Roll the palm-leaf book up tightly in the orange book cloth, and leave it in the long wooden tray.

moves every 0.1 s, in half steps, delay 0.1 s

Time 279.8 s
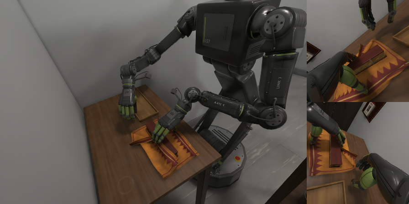C538 R458622383499600491488491401042t515518624i521575625m504575625r487575621l473577609e487584481 L495635359479597488584524548096t515513623i521394624m504394625r488393621l472396602e596612351

L515508507
L511506506
Lt501503499
L505506503
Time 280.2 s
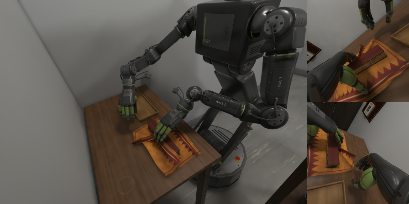C538 R458622383499600491488491401042t515518624i521575625m504575625r487575621l473577609e487584481 L497635360479597488584524548096t515513622i522395624m504394625r488393621l472396602e598612352

Lt501502499i499499500
hold
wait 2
Lt501504498
Lt500505498e505508515
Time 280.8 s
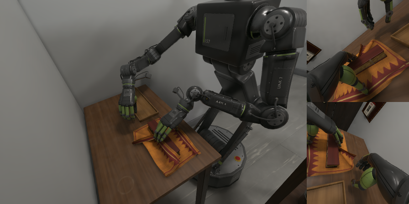C538 R458622383499600491488491401042t515518624i521575625m504575625r487575621l473577609e487584481 L497635360479597488584524548096t515513622i521394624m504394625r488393621l472396602e598612352

Lt500506497e510516541
R502496500 Le513520558
Le511520565
Le509516557
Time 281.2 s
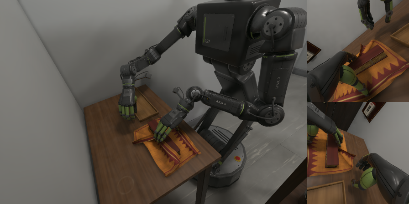C538 R458622383499600491488491401042t515518624i521575625m504575625r487575621l473577609e487584481 L497635360480597488584524548096t515516621i521394624m504394625r488393621l472396602e599615359

Lt501501499
Lt501500500
Lt501499500
hold
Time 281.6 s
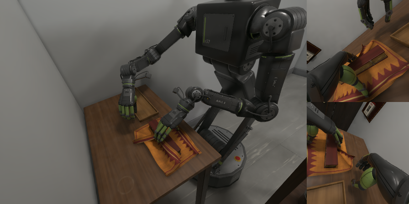C538 R458621383499600491488491401042t515518624i521575625m504575625r487575621l473577609e487584481 L497635360479597487584524548096t515517620i521394624m504394625r488393621l472396602e600617366

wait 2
Rt500505500i500496500m500496500r500496500l500496500 L502502500500500500500
R505498497502498500500 L502500500e498496487
R506498491502496500500i500496500r500496500l500496500 L502494498502500498500e492494478
R505498485502494500500t500503500i500496500m500496500r500496500l500496500 L502488498503500495500e486494477
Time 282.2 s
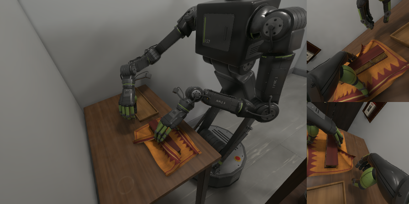C538 R458621382499600491489491401034t515522624i521571625m504572625r487572621l473574609e487584480 L497635360480597488585523548096t515516620i521394624m504394625r488393621l472396602e600617365

R506498479502490500500t500499500i500501500m500501500 L500480498505500493500t500499502
R509498473502488500500t500504500i500499500m501500500 L499476496505500493500t500497503
R510500469504486501500t500502500i500498500m500498500 L502476492507500493500
R511500465504484501500t500503500i500498500m500499500 L506478489508500491500
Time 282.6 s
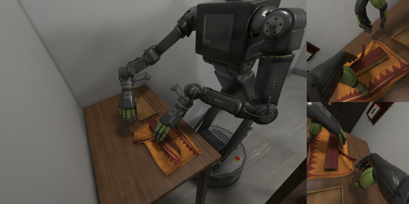C538 R460622377500600493497493400031t515524624i521570625m504571625r487568621l473571609e486583475 L497631359486599492586517549096t515513623i521394624m504394625r488393621l472396602e596616361

R512500462504482501500t500507499i500496500m500497500 L509480485507500493500
R512500460504482501500t500501500i499500500m500501500 L511484484507502495500
R514502462504484501500t500505499i500497499m500499500 L514488480507502495500
R516504462502484500500t500497501i500501501 L516490481507502495500
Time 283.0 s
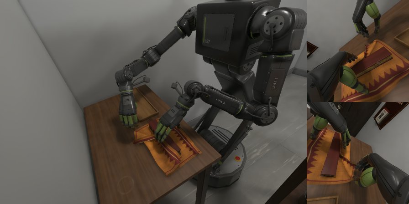C538 R462622369500600497510497401024t515529624i521567625m504569625r487568621l473571609e486580464 L499628356490600498587509549096t516512623i521394624m504394625r488393621l472396602e594614359

R516504462502484500500i500501501m500499501 L518492481507502497500
R515506464502484500500 L518496481509502498500
R514514468502486500500 L518498481509502498500
R512520472502488502500 L518496483507502497500
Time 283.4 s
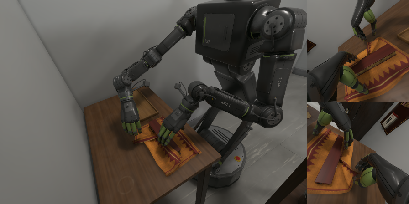C538 R465624360501600499523498403027t515526624i521568626m504568626r487568621l473571609e488577453 L503627352493600504588504548096t516512623i521394624m504394625r488393621l472396602e596613355

R510524480502492502500 L517496485507500497500
R507528487 L517498487506500499500
R505530495500498500500 L514502493
R504526499 L513506496
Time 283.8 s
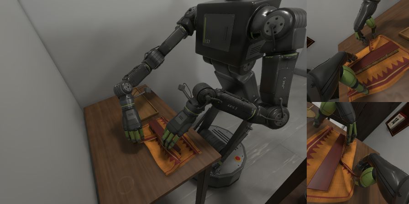C538 R466631356500600500528500404027t515526624i521568626m504568626r487568621l473571609e491576445 L506627348494599509588501548096t516512623i521394624m504394625r488393621l472396602e599613352

R502520502 L510506500500500498500
R502514502 L506504501
R502506500 L502502502
R502502500 L502502502
